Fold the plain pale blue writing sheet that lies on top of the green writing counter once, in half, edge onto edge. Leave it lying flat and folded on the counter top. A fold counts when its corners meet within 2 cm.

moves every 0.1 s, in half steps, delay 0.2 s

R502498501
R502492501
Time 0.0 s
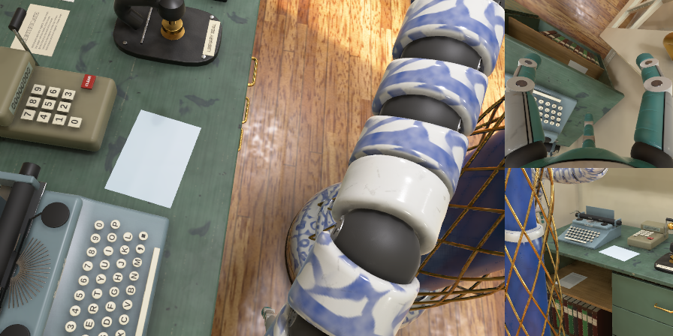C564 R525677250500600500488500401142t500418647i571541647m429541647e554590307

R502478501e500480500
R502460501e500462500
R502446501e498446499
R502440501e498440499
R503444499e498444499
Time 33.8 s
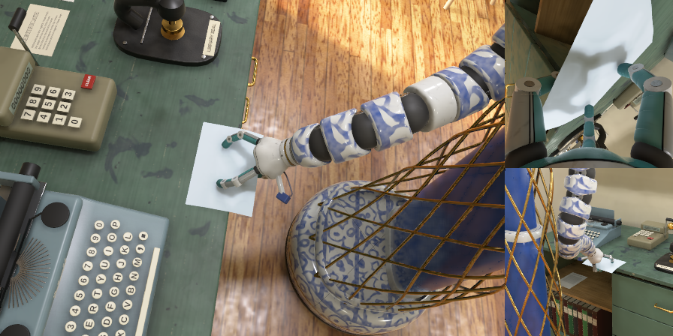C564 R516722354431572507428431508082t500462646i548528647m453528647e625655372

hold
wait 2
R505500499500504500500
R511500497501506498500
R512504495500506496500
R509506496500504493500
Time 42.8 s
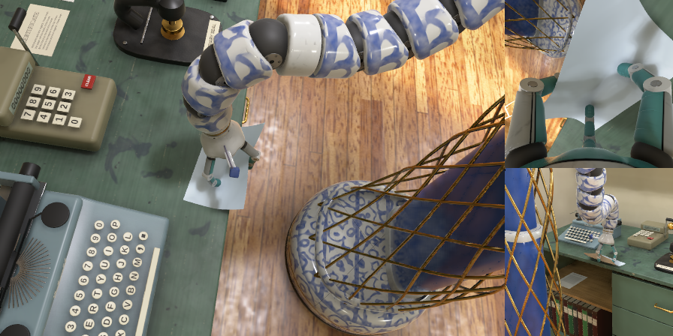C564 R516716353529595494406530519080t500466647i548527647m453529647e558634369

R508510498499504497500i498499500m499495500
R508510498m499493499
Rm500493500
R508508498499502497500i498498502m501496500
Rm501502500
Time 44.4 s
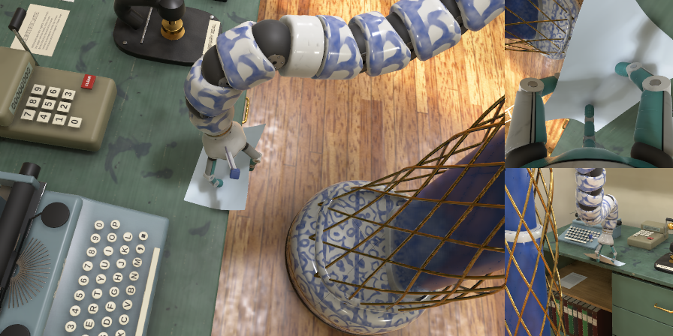C564 R517716353529595494407530522078t500466647i548524646m454528646e559634369

Ri499503501m494503501
Ri499505502m495502501
R503504502i499506502m495501501
R503498502497500498500i499507502m495500501
R498498503497496498500i500508501
R489498503499492497500i500508500m498499501
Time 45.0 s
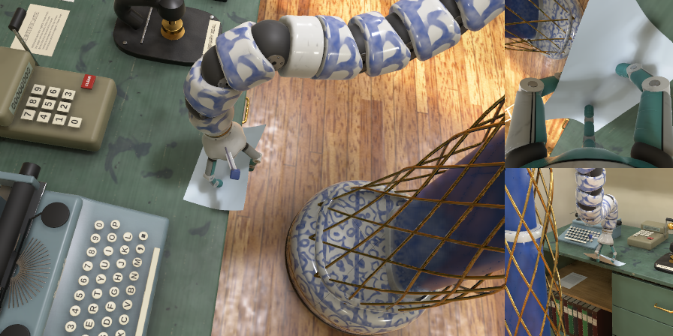C564 R517716353529595494407530521080t500466647i547527648m451528647e559634369

R481500505501488498500i501499498m505499499
R474500506500484500500i504497497m507500498
R472500505500482500500i506496497m506501498
R475498504500482500500i502498499m505502498
R482500503i499501501m499500500
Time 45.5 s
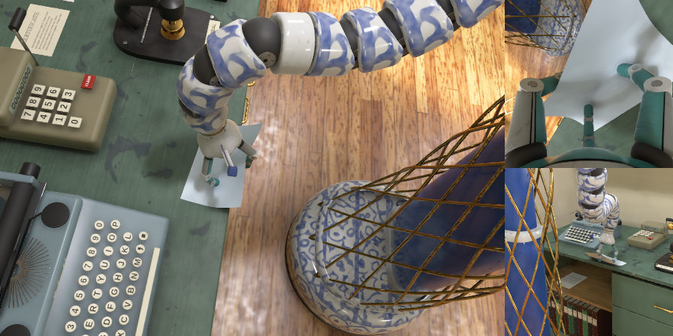C564 R513716354531595495406531512078t500466647i549526645m455527646e554632370

R492504502i497502501m497500501
R497508501
R500508500m498500501
Ri499500501m496501501
R502508501500498500500i498501502m495502502
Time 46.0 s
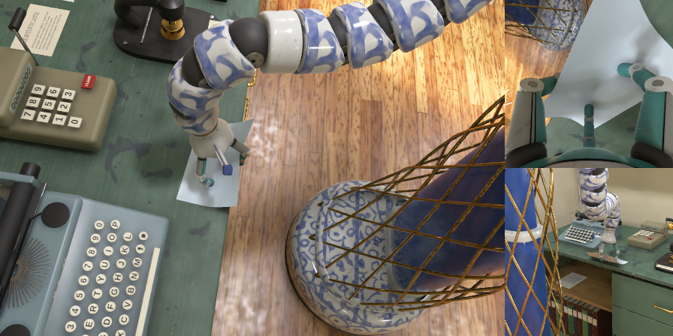C564 R511716354531595497405531508078t500466647i548526646m455526646e551631370

Ri497502502m495503501
Ri497504502m495505501
Ri498505501m494508500
Ri499506501m494511500
hold
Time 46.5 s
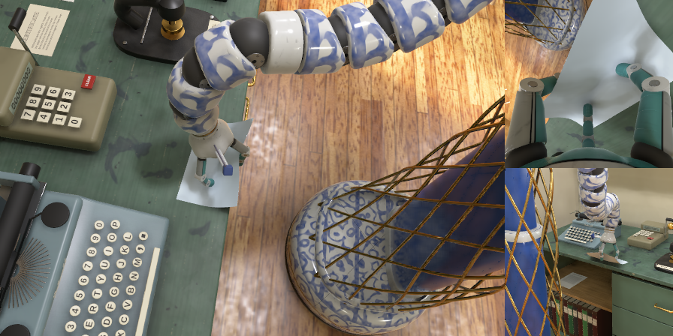C564 R510716354530595497405530506077t500466647i546526647m454525647e551631370

R503504502
R503498502501502498500
R502496504501506498500
R502498504501510498500i501499498m501498499
R502500504501516498500i504496497m503493499
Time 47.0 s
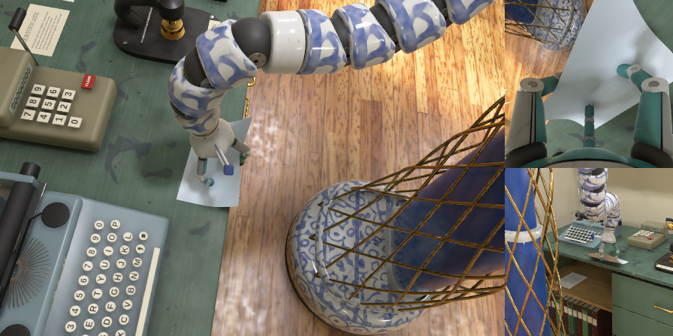C564 R511715354530595497405530507082t500466647i546530648m451531647e552631370

R503500502498520499500i503495498m504490499
R502498501500520500500i501499500m502497500
R502498501500518500500i499501501m500501500
R503502499m499503501
R503506499
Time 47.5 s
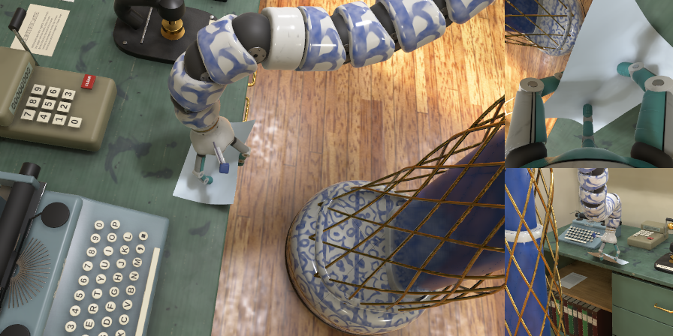C564 R511715355530595494407531518078t500466647i548527646m454525646e552632371

R501508498
R501508498m500501500
Rm500502500
R504508498i499502500m500504500
R504508498m500506500
Ri498504501m500508500
